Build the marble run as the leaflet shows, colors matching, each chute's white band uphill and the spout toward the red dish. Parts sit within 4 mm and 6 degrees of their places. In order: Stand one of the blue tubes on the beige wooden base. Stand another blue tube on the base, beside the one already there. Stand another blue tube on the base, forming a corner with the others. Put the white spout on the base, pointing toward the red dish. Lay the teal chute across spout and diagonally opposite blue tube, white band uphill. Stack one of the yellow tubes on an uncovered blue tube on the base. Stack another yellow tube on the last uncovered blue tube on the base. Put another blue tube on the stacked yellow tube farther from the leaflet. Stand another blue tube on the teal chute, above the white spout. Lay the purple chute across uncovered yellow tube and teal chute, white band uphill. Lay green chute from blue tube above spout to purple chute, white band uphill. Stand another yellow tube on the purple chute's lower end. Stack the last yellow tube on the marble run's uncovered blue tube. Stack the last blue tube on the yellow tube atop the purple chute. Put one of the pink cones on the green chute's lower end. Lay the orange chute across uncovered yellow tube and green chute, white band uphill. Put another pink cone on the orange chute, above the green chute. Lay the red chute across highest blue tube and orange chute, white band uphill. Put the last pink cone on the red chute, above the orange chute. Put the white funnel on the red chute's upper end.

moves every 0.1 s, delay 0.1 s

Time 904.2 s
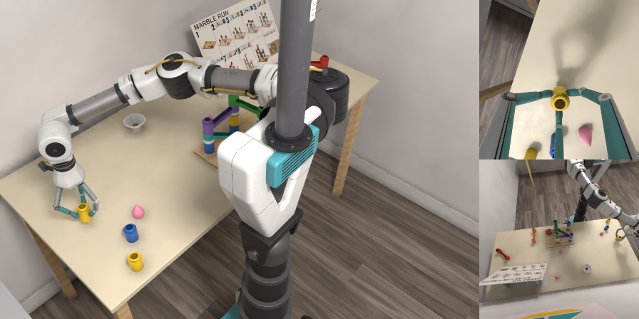C546 R381765452500600500574500567030t500479698i519511699m481511699e459667487

R550469541e537472557
R552473543e543473555
R552475543500500499500
R552476543
R552476542m520491493
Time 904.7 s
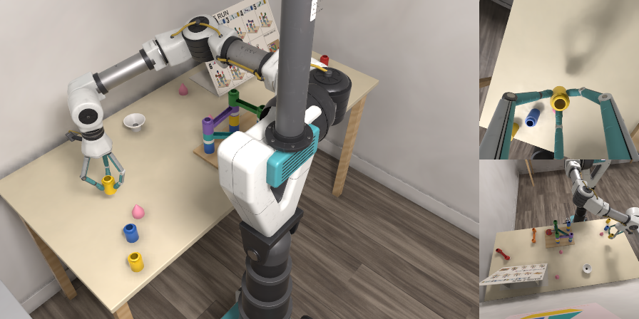C546 R400752469499600500574501567030t500479698i519511699m481511699e475654511

R552476542
R552476542
R552476543
R552476543
R552476543e561485526
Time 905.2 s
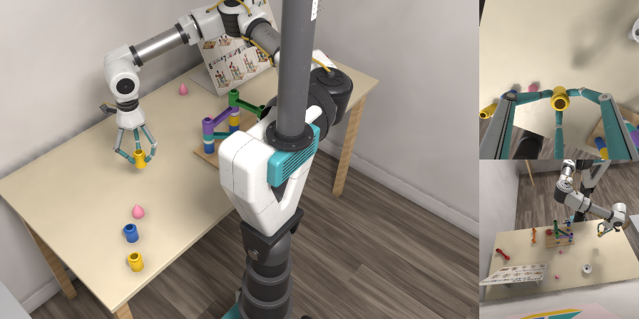C546 R419744485499600500574501567030t500479698i519511699m481511699e498647528

R552476542
R552475542
R552476542
R551476542
R551476542
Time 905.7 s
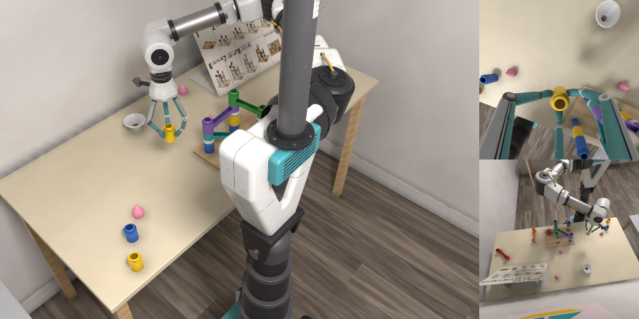C546 R443733506499600500574501567030t500479698i519511699m481511699e525641538

R551476542e566494503
R549480540
R544488537
R534499527t500513496m520492493
R520510516
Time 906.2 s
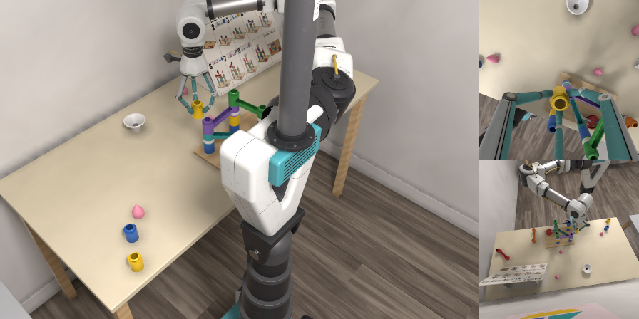C546 R462725522499600500574501567030t500479698i519511699m481511699e551640539

R508515506
R501513500
R499508498
R500503498501500500500
hold
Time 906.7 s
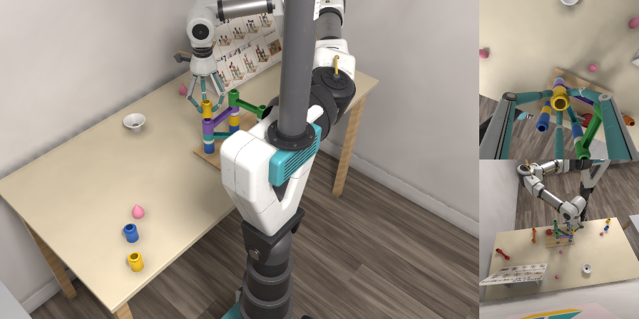C546 R469729528500600500574500567030t500480698i520511699m482511698e556643539

hold
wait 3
R499499498
hold
hold
hold
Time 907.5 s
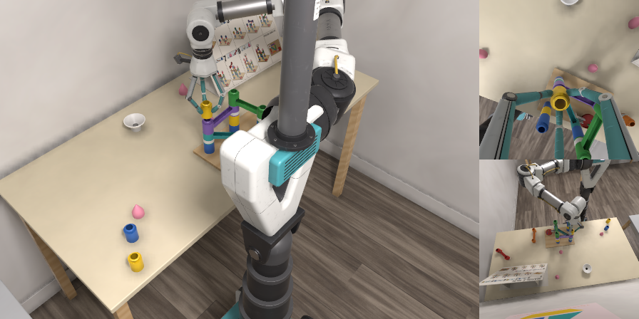C546 R469730528500600500574500567030t500480698i520511699m482511698e556643539

hold
R500502497
R500506497
R501509497
R500509498
R500509498
R500508498
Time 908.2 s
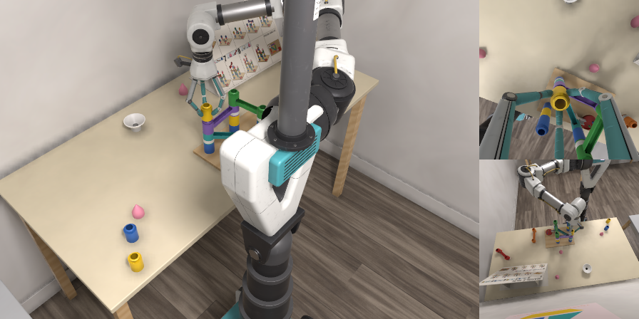C546 R469733528500600500574500567030t500480698i520511699m482511698e555644539

R500507498i478489492m520493494
R500506499
hold
hold
hold
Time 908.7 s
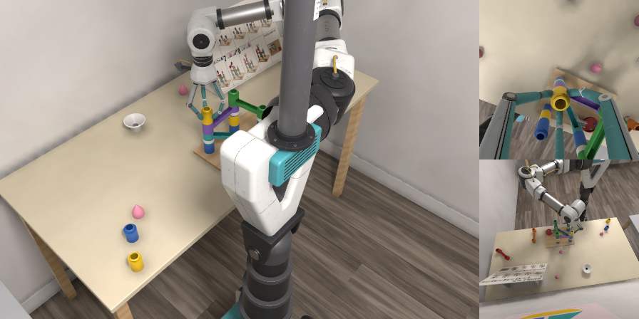C546 R469736528500600500574500567030t500480698i519512699m482512699e555645540

Rt500509498i484491494m516494495
R500498499t500503500i494497499m505498499
R500497498t500499500i501500500m499500500
Ri501501500m499501500
R500495498t500498500i501501500m499501500
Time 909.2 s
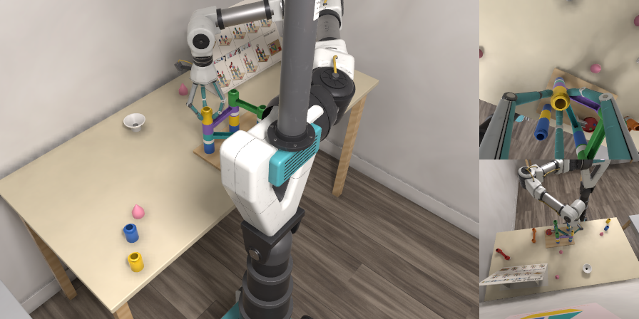C546 R469736528500600500574500567034t500478698i521513699m480512699e555645540

R500491499t500498500i501501500m498501500
R500478499t500494500i504502500m495503500
R499466495t500490500i507504500m492504500e504487498
R493464480t500491501
R487471463i504502500m496502500
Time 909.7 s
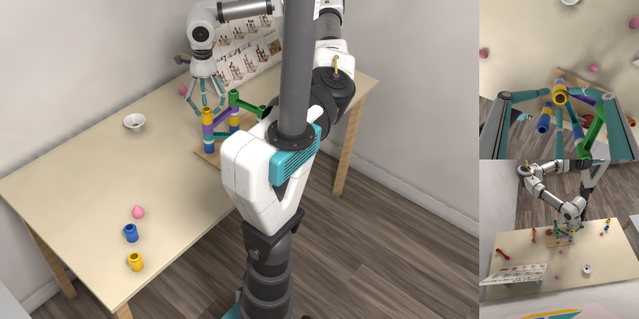C546 R469729527500600500574500567049t500469698i527516699m473516699e556643539

R480487448t500498501
R477500441m499500500
R476509437e454495499
R476512436
R475513436
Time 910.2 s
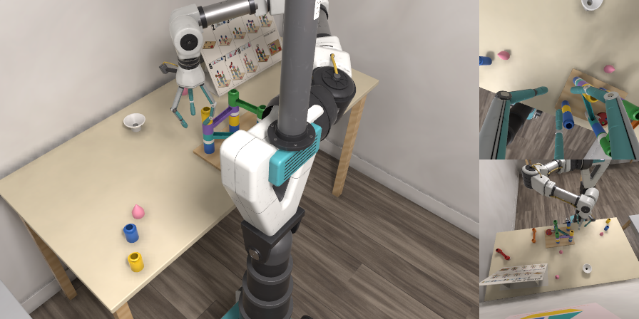C546 R461725508500600501574499567055t500466700i529517699m471517699e542639539

R476513436
R476514436
R476514436
R476513435e442503483
R476513436e441502478
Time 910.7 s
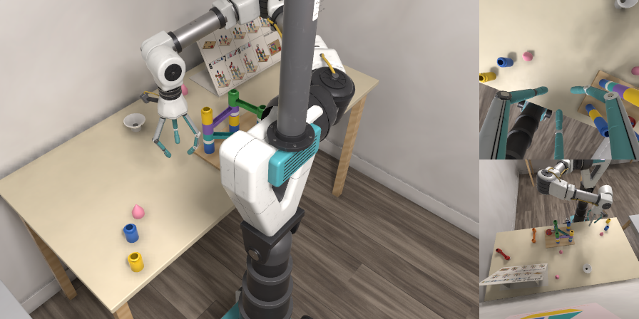C546 R451731482500600501574499567055t500466700i529517699m471517699e518639535

R476513436
R476514436499501500500
R475513436
R476513436
R476513436500500501500
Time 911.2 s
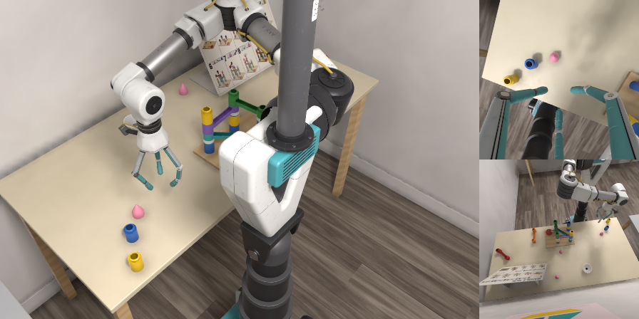C546 R441737456501600500575499566055t500466700i529517699m471517699e491641524

R476514436
R476514436
R476516437e457514453
R477521439e461516452
R479527444e466520453
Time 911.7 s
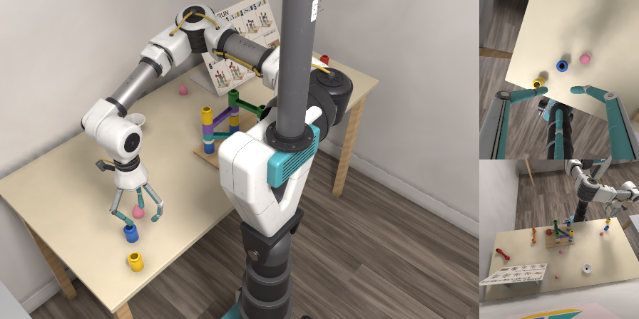C546 R429744427501600501575499566055t500466700i529517699m471517699e469646505

R484532456
R490534471
R495529485
R498521493
R500512498
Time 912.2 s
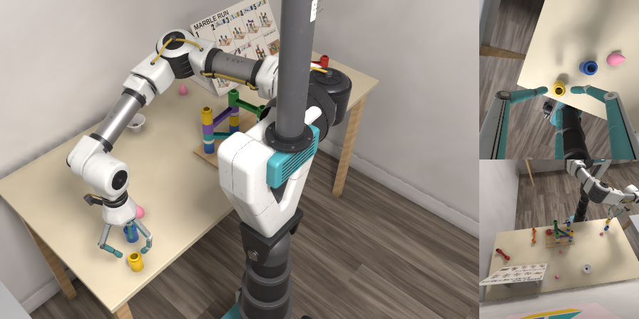C546 R424756413501600501575499566055t500466700i529517699m471517699e459655489

hold
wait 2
R500499499
hold
R500504499500501500500
R500512500
